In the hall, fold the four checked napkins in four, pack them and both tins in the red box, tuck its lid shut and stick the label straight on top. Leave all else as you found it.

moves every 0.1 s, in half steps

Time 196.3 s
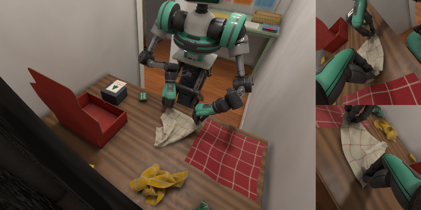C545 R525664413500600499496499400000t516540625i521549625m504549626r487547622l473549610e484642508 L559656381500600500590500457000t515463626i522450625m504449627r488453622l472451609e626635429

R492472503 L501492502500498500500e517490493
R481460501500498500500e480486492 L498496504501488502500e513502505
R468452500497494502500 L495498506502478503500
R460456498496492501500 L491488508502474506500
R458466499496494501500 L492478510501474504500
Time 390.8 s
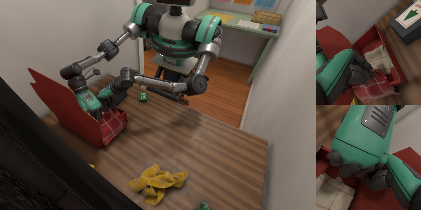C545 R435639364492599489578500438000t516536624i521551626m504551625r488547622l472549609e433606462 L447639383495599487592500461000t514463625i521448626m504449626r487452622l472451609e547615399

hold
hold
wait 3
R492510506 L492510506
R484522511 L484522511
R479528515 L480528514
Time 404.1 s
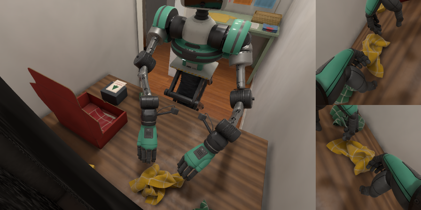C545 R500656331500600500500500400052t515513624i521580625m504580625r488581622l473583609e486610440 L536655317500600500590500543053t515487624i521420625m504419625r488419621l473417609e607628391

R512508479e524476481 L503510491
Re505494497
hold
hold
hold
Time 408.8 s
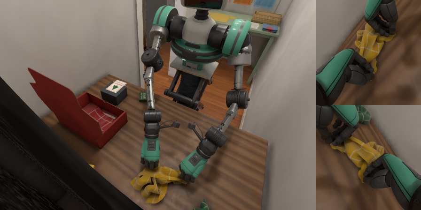C545 R502671328500600499499499400000t515540625i521554626m504554625r488550622l472551609e496604435 L534671319500600499580500560000t515464625i521450625m504450626r488450622l472450609e606634397

Rt500507499i500493498m500495500r500496500 Lt500494500m500505500r500504500
Ri500494498m500495500 Lt500492499
Rt500506499m500495500 Lt500491499
R498506501t501506498i499498500m500500499 Lt500491499
R498502501t501511497i499496499m500500499 L500502500t500493497m500502498
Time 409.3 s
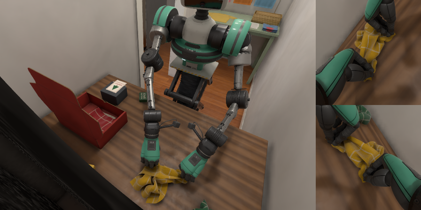C545 R502671329500600500499500400000t514543625i521551626m504549625r488547622l473549609e496604435 L534671319500600500580500560000t515459626i522450626m504453626r488453622l472451609e606634397

R497498499t501513496i499494498m500499499e488494503 L501498497t501488496i499507497m500503498
R497494499e486492500 L501494497t501485495i499509497
R497490499e489492502 L500490500
R501488502t502512496i499491497m500496499e491494501 L500486500t502487496
R499484503 L501486502
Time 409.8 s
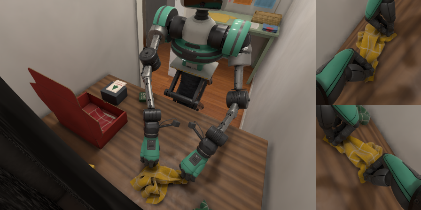C545 R502669328500600500499500400000t514545625i521551626m504550626r488547622l473549609e493603435 L534669318500600500580500560000t515457625i523450626m504453626r488453622l472451609e606634396

R502482511498498501500t502513496m500495498 L503482508500504500500
R505478518497496499500 L505480514498508501500
R504478524497494499500m501496498 L506476515498510501500
R505476525497494499500i499491497 L507476517499510503500
R507476524500494500500t502501500i500499500m501501500r500504500l500502500e458492517 L507476517499510503500
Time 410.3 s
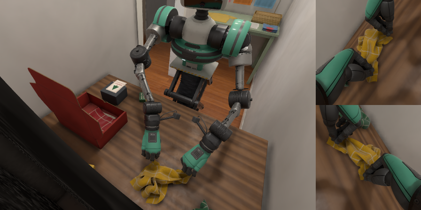C545 R503663334500600498503498400000t513544625i521551626m504549626r488547622l473549609e481604439 L535664322499600499584502554000t515457625i523450626m504453626r488453622l472451609e609634397

R506478523500494500500t502499499l500504500e464490515 L506476515498508501500
R506478523499494498500e467492515 L506476515500508500500t500500499i498500500m500496500r500496500l500496500
R504478524499494498500i500498499 L506476515501510502500
R504476524499494498500t501505498i499496498m500499499 L507476517499510503500r500497500
R505478521500494500500t501508498 L506480515498508501500t501495499i500503499m500500499
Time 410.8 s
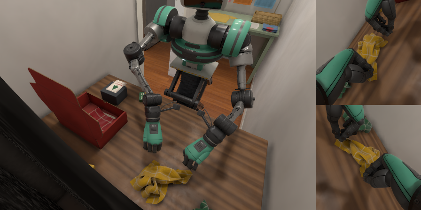C545 R504658339501600497508497400000t514542625i521551625m504550625r488551622l473553609e472602444 L537657326497600498588504547000t514459625i521449626m504450625r488449622l472447609e613634397

R503486512t501509497i499495498m500499499 L503488508500506500500t501493498i500504498
Rt502509497 Lt502493498
R500500500500500500500 L500500500t502492497
Rm500498499 Lt502491497i499505498m500502499
Lt502490497i499506498
hold
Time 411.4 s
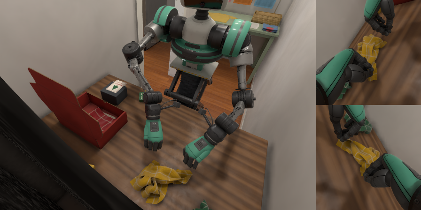C545 R505656340500600497509497401000t514544624i521552626m504550625r488551622l473553609e470601445 L537657327497600498589503546000t514456624i521448626m504450625r488449622l472447609e614634397

Lt502492497
Lt502493497i499505498
hold
Lt502492497i500506498
Lt502490497i500507498
hold
Lt502492498i499506498
Lt502494498i499504498
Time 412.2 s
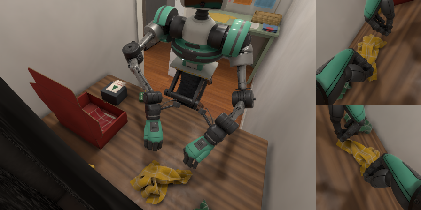C545 R505656340500600497509497401000t514544624i521552626m504550625r488551622l473553609e470601445 L537657327497600498589503546000t514456624i522449626m504450625r488449622l472447609e614634397

Lt502495498
Lt502494498m501502500
Lt502491497i499506498m501502499
hold
Lt502492497m500502499
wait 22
R499500498 L500500500
R498508487500504500500 L497508492
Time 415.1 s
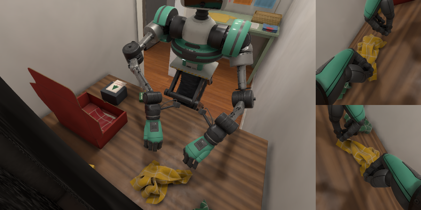C545 R504657340500600497509497400000t514544624i521552626m504550625r488551622l473553609e470601445 L537657327497600498589503546000t514456624i521449626m504450625r488449622l472447609e614634397

R497516475502508499500 L495518486502500499500
R499520467504510499500 L495522482
R498518465503510501500 L496524481501500497500
R499518467503510501500 L496522481501500497500
R497516471503508501500 L494520485501500497500
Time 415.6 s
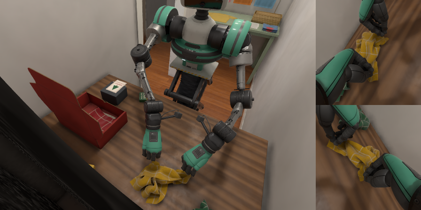C545 R504662332501600500501500400000t514544624i521552626m504550625r488551622l473553609e482601438 L536663322499600500589501546000t514456624i521449626m504450625r488449622l472447609e610632395

R499510481501506502500 L496512491
hold
hold
hold
hold
L500500500
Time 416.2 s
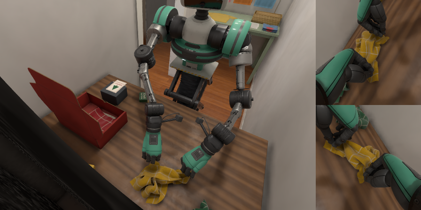C545 R504663330500600500499500400000t514544624i521552626m504550625r488551622l473553609e487601436 L536664321500600499589501546000t514456624i521449626m504450625r488449622l472447609e609632395

R500502500 L500502500
R500512500 L500510500
R500524500 L500518500
R500530500 L500524500
R501528502 L500522500
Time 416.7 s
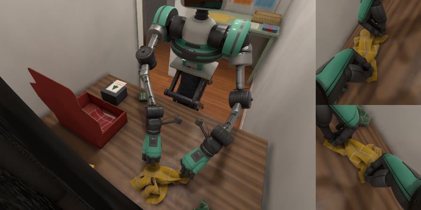C545 R503667330500600500499500400000t514544624i521552626m504550625r488551622l473553609e489603436 L536667321500600499589501545000t514456624i521449626m504450625r488449622l472447609e609633395

R501522502 L500518500t502489497i499509497m500507499r500504500l500502500
R500516500 L500514500t502488497i499510497l500504500
R500514500t502514497i500490497m500495499r500496500l500496500 L501514502i499510496
R500512500 L501512502
L500508500
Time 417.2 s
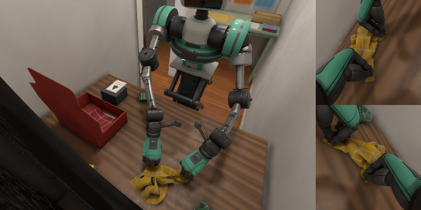C545 R503671330500600500499500400000t514544625i522550626m503549625r488548622l472550609e491604436 L536671321499600499589501546000t513458625i521452625m503453626r488453622l472451609e609633396

R501508502
Rt502514495m501496498 L500504500502500499500
Ri498492497
hold
hold
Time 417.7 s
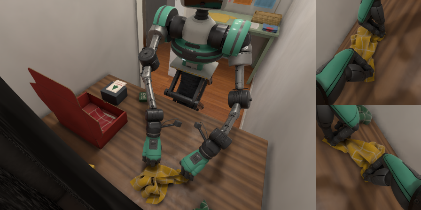C545 R504671330500600500499500400000t514545625i522550626m504548625r488547622l473549609e492604436 L535671321500600499589501546000t513458625i521452625m504453626r488453622l472451609e608633396

hold
R499506506 L502506503
R496506512 L503506505
R493506522500498500500 L508506512
R491506533 L510506518502502499500
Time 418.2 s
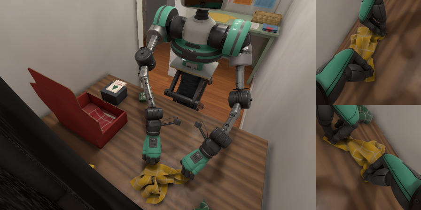C545 R503671333500600499500499400000t514545625i522550626m504548625r488547622l473549609e487605438 L536671322500600499589501545000t513458625i521452625m503453626r488453622l472451609e609634397

R488506540502498499500 L511506519
R487506541502496499500e444504528 L510506518502504499500
R488506540 L508506519
R488506540502496499500 L509506520500504500500
R488506540 L509506520
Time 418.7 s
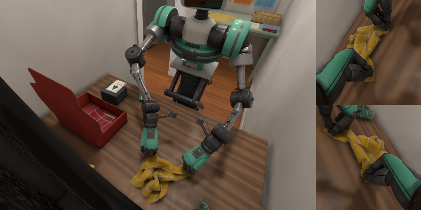C545 R500671342500600499503499400000t514545625i522550626m504548625r488547622l473549609e473607445 L539671327500600499590501543000t513458625i521452625m503453626r488453622l472451609e613636399

R487506541503498501500 L511506519502504499500
R488506540503496501500 L511506519
R488506540 L511506519502504499500
R488506540502496499500 L509506520
R488506540 L509506520503502501500
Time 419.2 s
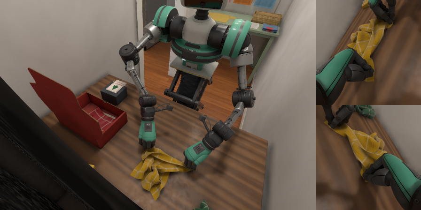C545 R498671352500600499506499400000t514545625i522550626m504548625r488547622l473549609e464608453 L541671332500600499592500540000t513458625i521452625m503453626r488453622l472451609e617637402

R488506540503498501500 L511506519503504501500
R488506540503498501500 L511506519
R488506540503496501500 L510506518502504499500
R487506541502496499500 L509506520
R487506541502496499500e473494531 L509508520500504500500
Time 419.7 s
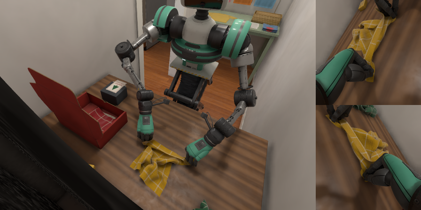C545 R495671362500600499508499400000t514545625i522550626m504548625r488547622l473549609e457608461 L543671336500600499593501537000t513458625i521452625m503453626r488453622l472451609e621638404

R489506537 L510506518
R493506525 L508506512502502499500
hold
hold
hold
R499504506 L502508503
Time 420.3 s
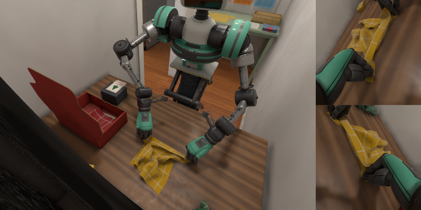C545 R494671366500600499509499400000t514545625i522550626m504548625r488547622l473549609e453607465 L544671338500600499593501536000t513458625i521452625m503453626r488453622l472451609e623639405

R501504519501498502500 L505508514
R503506532501496502500 L509508528502502499500
R506506540502496499500 L510508536
R506504540502496499500 L510508536502504499500
R504504541503496501500 L511508534
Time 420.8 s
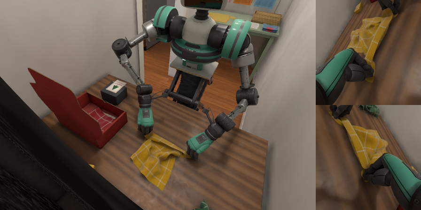C545 R495671373500600499512499401000t514546625i522550626m504548625r488547622l473549609e450607470 L546671344500600499594501535000t513458625i521452625m503453626r488453622l472451609e627640409

R504506541503496501500 L511508534
R506506540502496499500 L511508534503502501500
R507506542502496499500 L509508535502504499500
R507506542501496502500 L509508535502504499500
R505506543501496502500 L510508536e515506526
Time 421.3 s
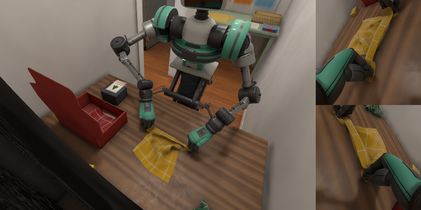C545 R496671383500600499516499401000t514546625i522550626m504548625r488547622l473549609e447607478 L548671353500600498595501532000t513458625i521452625m503453626r488453622l472451609e632640414

R504506541502496499500 L512508535502502499500
R504506541502496499500 L512508535502504499500
R507506542503496501500 L511508534
R506504540503496501500e490490524 L510506532
R503498525 L507500522503502498500
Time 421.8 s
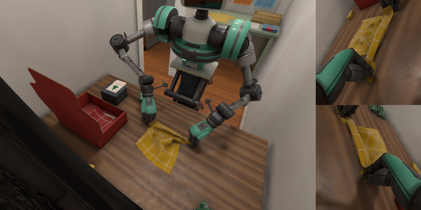C545 R498671393500600499519499402000t514546625i522550626m504548625r488547622l473549609e444606485 L551671361500600498595501531000t513458625i521452625m503453626r488453622l472451609e637641419

R500490510 L504490509
R499482503 L499482503
R500480500 L500480500501500502500
R501488502 L500486500
hold
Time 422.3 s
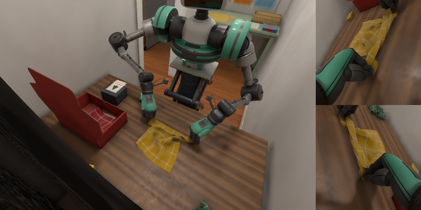C545 R498668394500600500519500402000t514546625i522550626m504548626r488547622l473549609e443604486 L551668362500600500595500530000t513458625i521452625m503453626r488453622l472451609e637640419

R500498500
hold
hold
R504476502497494499500t502511497i498493498m500497499r500501500l499501500 L501476504499506503500t503488496i500505498m501502498r500499500l500499500
R508452504494488499500t502498500i500507502m500508501r499511501l497510502 L498450508498510504500t502500499i501491502m500490501r499489502l497491502
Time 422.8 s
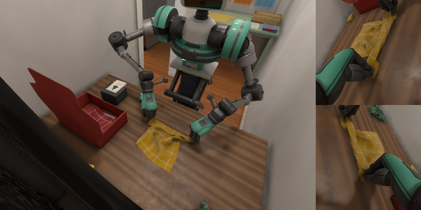C545 R498664394500600498522498402000t513545625i521551626m503549626r488548622l472550609e443603486 L551665363499600499596502527000t513458625i521452625m504452626r488452622l472450609e638640418

R509440506494486499500t502483501i500521502m499520501r499522501l497524502 L498438511497512507500t502518501i501477503m499477501r499478502l498475502
R509440506494488499500t502469500i502528500m500529500r499528500l501530500 L497442514499514506500t502527500i502471501m499472501r499470500l500472501
R511440505493488497500t501475499i499522498m501520499r501520499 L499442513499514506500t501525499i499478499m501477499r501480499l503476498
R508446504496488498500t500482499i499512498m501513499 L498444511499512506500t500515498i499486497r501491498
R504466502499492498500m500506499r501507499l501505499 L500466507i499494499m501494499r501494499
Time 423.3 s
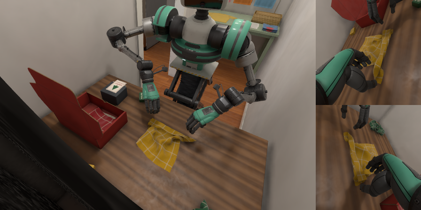C545 R500650395502600494533493406049t515516625i521580626m504579626r488578622l472581610e440598489 L550650366493600498598507516051t515486624i521421625m504420626r487422622l472417609e639637414

Rm500504500 L499488503501502502500
Ri500501500r500503500 Lr500497500
R500500500 L499500498
B499500500
B490499500
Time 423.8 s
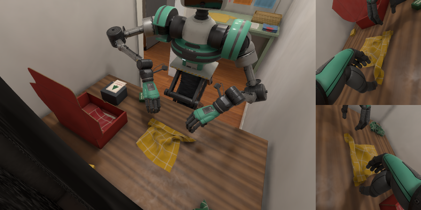C545 R501649395502600494533494406054t515513625i521581626m504581626r488582622l472584609e440597489 L550649366493600499598507516054t515488624i521419626m504418626r488418622l472416609e639637413

B475497500
B462495500
B458494500
B462495500
B475497500
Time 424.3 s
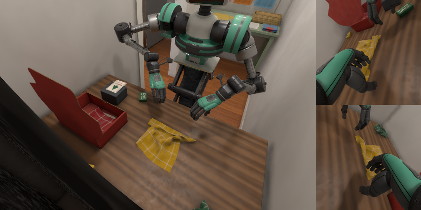C545 R509648414502600493533493406054t515513625i521581626m504581626r488582622l472584609e447597506 L558648385493600498598507516054t515488624i521419626m504418626r487418622l472416609e645637429

hold
hold
hold
hold
hold
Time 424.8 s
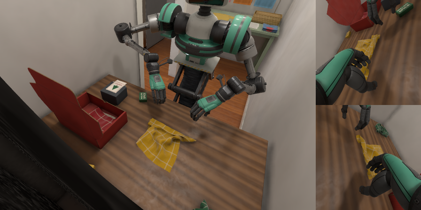C545 R508649413502600494533493406054t515513625i521581626m504581626r488582622l472584609e448597508 L558649384493600499598507516054t515488624i521419626m504418626r487418622l472416609e646637431

hold
hold
R499502496500500500500
hold
hold
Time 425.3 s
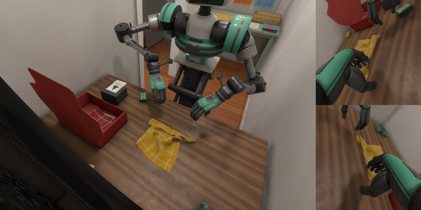C545 R508649413502600494533493406054t515513625i521581626m504581626r488582622l472584609e448597508 L558649384493600499598507516054t515488624i521419626m504418626r487418622l472416609e646637432

hold
Re505520504
Re510542508
Re514552510
Re518554509
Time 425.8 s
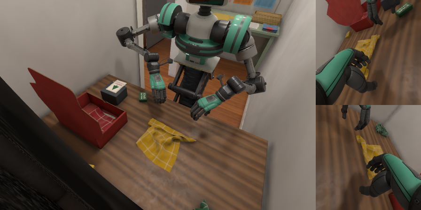C545 R509649413503600494533493406054t515513625i521581626m504581626r488582622l472584609e450604509 L558649384493600499598507516054t515488624i521419626m504418626r487418622l472416609e646637432

Re521554510
Re525556507
Re526558506
Re531558506
Re537558504
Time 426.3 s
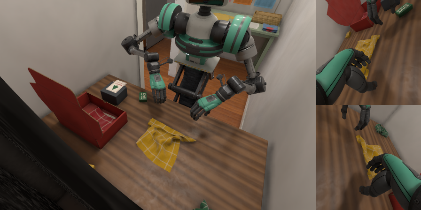C545 R509649413503600494533493406054t515513625i521581626m504581626r488582622l472584609e457619511 L558649384493600499598507516054t515488624i521419626m504418626r487418622l472416609e646637431

R500500500e529542504
Re516518501
hold
hold
hold
R497502488501492502500t500498500i500501500m500501500r500501500l500501500 L477502477500510500500t500501501i500499500m500499500r500499500l500499500
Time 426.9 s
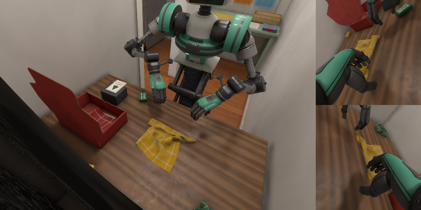C545 R509649413502600494533493406054t515513625i521581626m504581626r488582622l472584609e461624512 L558649384493600499598507516054t515488624i521419626m504418626r487418622l472416609e646636432

R496504476501484502500t500493500i500507500m500507500r500507500l500507499 L454504454501520497500t500507501i500493500m500493500r500493500l500493500
R495506467503478501500t500487500i500512500m500512500r500512500l500511497 L443504442501524497500t500512500i500487500m500488500r500488500l500490498
R495506467503478501500t500484500i500516500m500516500r500514500l500513496 L445504441499522498500t500515500i500484500m500484500r500484500l500488496
R493504468501480502500t500484499i500515499m500516500r500515500l500512495 L447504444499522498500t500514500i499488500m500487500r500486500l500489495
R495504472501480502500r500511500 L445504445499524498500i499493499l500493497
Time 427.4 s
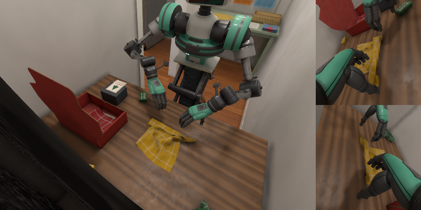C545 R507651406502600496549496413091t515494625i521600626m504599626r488599622l472599605e462623504 L545651370496600500600504497089t515505625i521401626m504401626r487401622l472402605e630633417

R495506472503478501500i500504499 L444504446500524500500
R495506467501478502500 L444506446499522498500
R502514460499480503500 L440512461497520499500
R512520453498480504500 L435518476496518501500
R515522451498480504500 L435522486494516499500
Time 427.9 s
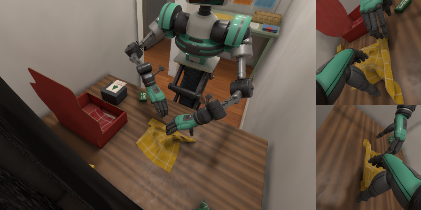C545 R507654396501600497566497424096t515490624i521604625m504604626r488605622l472603603e465622493 L529654359497600501597503477094t515508624i521399625m504399626r487397622l472399604e610625407

R517522450498480504500 L433522488494516499500
R514522449496480505500 L432522486494516499500
R514522449496478505500 L432522486496516501500
R514522449496478505500 L432522486494516502500
R514520454498480504500 L436522488494514502500
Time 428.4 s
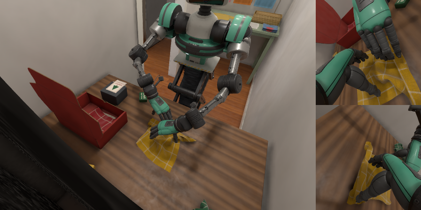C545 R511660383497600495579499439096t515490624i521604625m504604626r488605622l472603603e474620479 L511660355497600497592501462095t515508624i521399625m504399626r487397622l472399604e590614405

R508512470 L461512493496508501500
R503504491498496501500
L500500500
L500498500500500500500
hold
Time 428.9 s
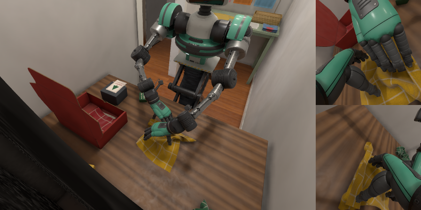C545 R512662379497600494582499443096t515490624i521604625m504604626r488605622l472603603e477619475 L506662354497600496591501459095t515508624i521399625m504399626r487397622l472399604e583609405

hold
R502510503 L497514502
R506522505501500502500 L495526506
R507528507 L490532507
R506526505 L490532507
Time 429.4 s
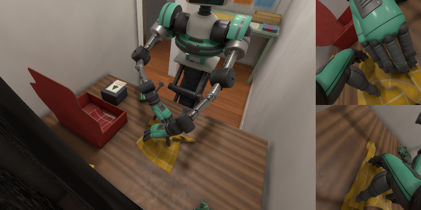C545 R513666380496600495582500443096t515490624i521604625m504604626r488605622l472603603e478620475 L505666355497600496591501458095t515508624i521399625m504399626r487397622l472399604e581608406

R503520505 L493524505
R501514502 L498516501
R500512500 L502512499
R500512500 L500510500
R501512502 L498510501
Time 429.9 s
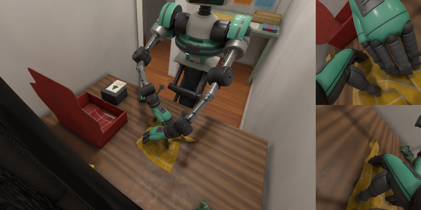C545 R513670380496600495582500443096t515490624i521604625m504604626r488605622l472603603e479622476 L505671355497600496591501459095t515508624i521399625m504399626r487397622l472399604e578606407

R500510500 L498510501
R500506500
hold
Lm500498499
hold
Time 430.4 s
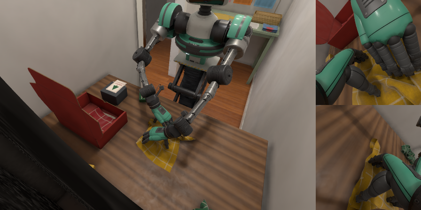C545 R514671380496600494582500443096t515490624i521604625m504604626r488605622l472603603e479622476 L504672355497600495591501458095t515509624i521399625m504399625r487397622l472399604e577605407

R500502500501500502500
Ri499500500m500500499 Lm500499500
hold
Li501500501m500499501
R503502508 Lt500499501
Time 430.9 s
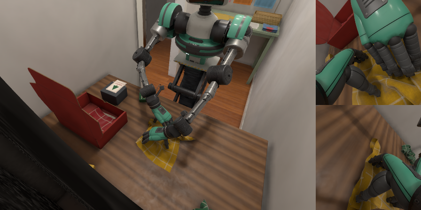C545 R514671380495600495582501443096t515490624i521604624m504604625r488605622l472603603e479622476 L504672355497600495591501458096t515509624i521398625m504398625r487397622l472399604e576605407

R509502516
R513502523i501498500m500500501
R514502524i501497501
R513502523i501497501 Lm499500500
R515502521i501496501 Lt500499500
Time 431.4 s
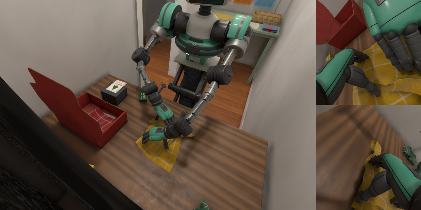C545 R516671386495600494582501443096t515490624i521603625m504604626r488605622l472603603e477625480 L504672355497600495591501458095t515508624i521398626m504398625r487397622l472399604e577605407

R516502523i501495501
R514502524i501495501 Lt500498500
R513502523i501496501 L503506501
R513502523i500495501m501501499 Lt500501499
R514504524i500495501 Lt500504498
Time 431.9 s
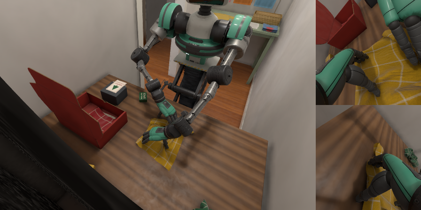C545 R520671391495600494582500443096t515490624i521598626m504604625r488605622l472603603e475627485 L504672355497600496591501458095t515508623i521398626m504398625r487397622l472399604e577605407

R514504524i500495501 Lt500504499
R514504524i501495501 Lt500500502m499500501
R514504524i502495501 Lt500498502
R514504524m500500501e490502514
R513504523i502496501m499500501 Lt500498501
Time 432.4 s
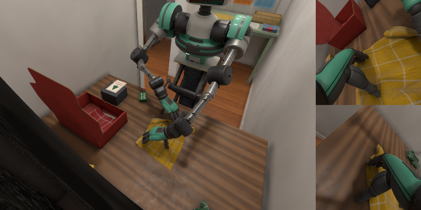C545 R524671398496600494582500443094t515490624i520593627m505604625r488605622l472603603e473628489 L504672355496600496591501458096t515510624i521398626m504398626r487397622l472399604e577606407

R509504516 Lt500498501
Rm499501500
Ri501499501 Lt501497501
Ri501500500 Lt501496501r500503500l500502501
Ri501501500 Lt500492502i499503501m500502500r500505500l500504502
